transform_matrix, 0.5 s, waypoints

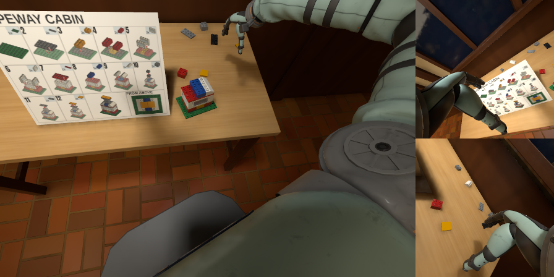R 578 -421 858, 0 0 -100, 100 1 0, 81, tips 13 -9 103, 18 88 104, 4 88 105. L 468 3 1178, 0 0 -100, -100 0 0, 81, tips 13 10 103, 18 -89 104, 3 -90 105. Base. Head -30 55. Camera 161 -38 1269, 31 -29 -91, -49 -87 11
right matrix: -0.009 1.000 -0.004 0.578 1.000 0.009 0.003 -0.421 0.003 -0.004 -1.000 0.858; gripper: 0.081; thumb: 0.013 -0.009 0.103; index: 0.018 0.088 0.104; middle: 0.004 0.088 0.105
left matrix: 0.001 -1.000 0.002 0.468 -1.000 -0.001 0.002 0.003 -0.002 -0.002 -1.000 1.178; gripper: 0.081; thumb: 0.013 0.010 0.103; index: 0.018 -0.089 0.104; middle: 0.003 -0.090 0.105
base: 0.000 0.000 0.000
head: -0.524 0.960

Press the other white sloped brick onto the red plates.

right matrix: -0.010 1.000 0.001 0.594 1.000 0.010 -0.001 -0.448 -0.001 0.001 -1.000 0.861
left matrix: 0.000 -1.000 -0.001 0.468 -1.000 0.000 0.001 0.003 -0.001 0.001 -1.000 1.178
base: 0.000 0.000 -0.001
head: -0.522 0.959
